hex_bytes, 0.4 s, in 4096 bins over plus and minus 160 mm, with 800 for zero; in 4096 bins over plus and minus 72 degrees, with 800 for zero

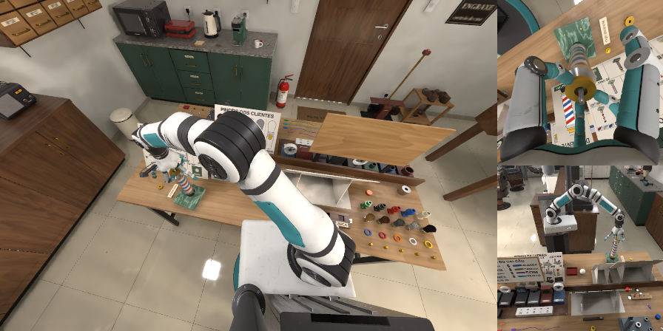R -338 663 395, -1 100 5, 4 -5 100, 45, tips 0 -29 133, 89 -29 145, 19 25 135, -19 25 135, -100 -33 140. Base. Camera 936, 0 84 54, 100 0 0

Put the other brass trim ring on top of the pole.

8017FE844800800800B6A8007B082680080080083784082D7CD83A82C800800800800800800
